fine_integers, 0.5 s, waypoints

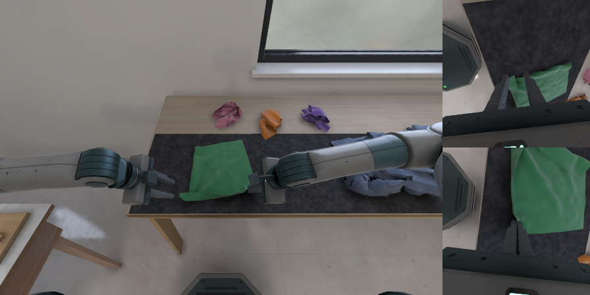R 456 -111 27, 29 26 -92, 95 0 31, 2. L 434 175 71, 29 -33 -90, 95 3 30, 36. Base. Head 0 49. Camera 133 1 629, 66 0 -75, 0 -100 0
45626,-11120,2718,21031,22013,6206,192,43419,17457,7150,19174,18777,-382,3643,0,0,0,-3,8512

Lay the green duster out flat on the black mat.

45628,-11130,2698,21026,22010,6220,0,52877,13637,8519,14707,24578,-210,3643,8,1,0,-8,8509
